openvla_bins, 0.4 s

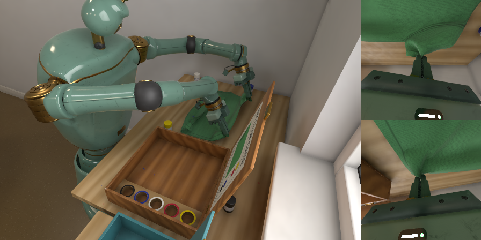R 191 46 934, 44 81 39, 42 -57 71, 3. L 335 -124 1083, 36 87 35, 67 -50 55, 3. Base. Camera 672, 1 -78 -63

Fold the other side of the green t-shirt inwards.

113 121 130 122 137 117 0 98 113 133 118 122 104 0 128 128 128
